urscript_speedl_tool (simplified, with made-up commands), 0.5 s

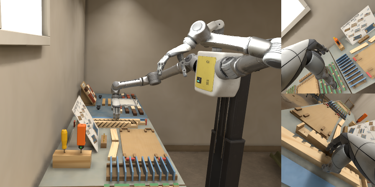R -158 565 1920, 0 100 -1, 17 -1 -99, 47, tips 13 19 134, 24 83 136, 6 83 135, -11 83 131. L 160 109 1156, 0 100 0, 100 0 7, 104, tips 9 10 133, 25 -112 135, 6 -113 135, -11 -113 131. Base. Camera 1475, 1 18 98, 100 -6 0

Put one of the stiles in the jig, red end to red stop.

right: speedl(in_tool([-0.002, 0.001, 0.050, 0.00, 0.00, 0.00]), a=5)
right: rq_move(138)
right: set_thumb([0.000, 0.000, 0.000])
right: set_index([0.000, 0.000, 0.000])
right: set_middle([0.000, 0.000, 0.000])
right: set_ring([0.000, 0.000, 0.000])
left: speedl(in_tool([0.000, 0.000, 0.000, 0.00, 0.00, 0.00]), a=5)
left: rq_move(0)
left: set_thumb([0.000, 0.000, 0.000])
left: set_index([0.000, 0.000, 0.000])
left: set_middle([0.000, 0.000, 0.000])
left: set_ring([0.000, 0.000, 0.000])
set_base([0.000, 0.000, 0.000])
